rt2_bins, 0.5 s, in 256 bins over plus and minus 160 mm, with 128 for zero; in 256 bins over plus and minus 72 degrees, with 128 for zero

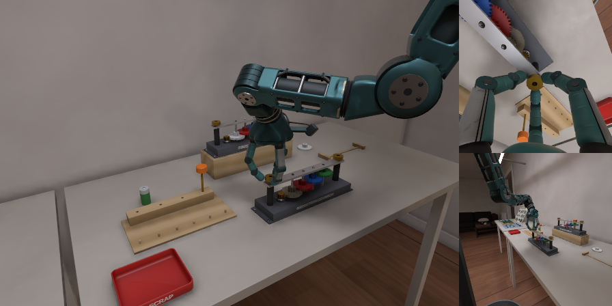R 396 178 909, -1 0 -100, -41 91 0, 28, tips 0 -26 152, 17 10 153, -18 10 152. Base. Camera -151 546 1257, 83 -39 -40, -44 -90 -3

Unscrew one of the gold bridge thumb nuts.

0 128 128 128 128 127 181 248 128 153 114 102 112 105 157 112 105 128 128 128
